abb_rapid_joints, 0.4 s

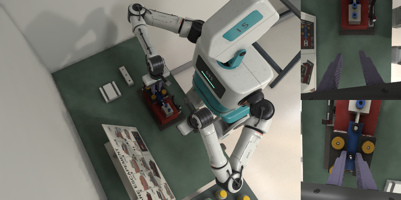R joints 100 47 -93 130 98 -89 -7, 327 -158 937, 0 0 -100, 100 1 0, 22. L joints 70 33 -40 128 -82 115 -172, 334 106 1034, 4 -27 -96, -99 -15 0, 40. Torso joints 337. Base. Camera 632 372 2118, -19 -38 -91, -88 48 -1
T_ROB_R: MoveAbsJ [100.2,46.8,-93.3,130.4,98.1,-88.8,-6.9], vmax, fine, tool0;
T_ROB_R: g_MoveTo 21.6;
T_ROB_L: MoveAbsJ [69.8,33.4,-39.6,127.6,-82.3,115.0,-172.3], vmax, fine, tool0;
T_ROB_L: g_MoveTo 39.8;
Set_torso [337.0];
Set_base [0.0,0.0,0.0];

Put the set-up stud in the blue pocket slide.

T_ROB_R: MoveAbsJ [100.4,46.7,-93.0,130.4,98.5,-89.0,-7.0], vmax, fine, tool0;
T_ROB_R: g_MoveTo 19.8;
Set_base [0.1,0.0,0.0];
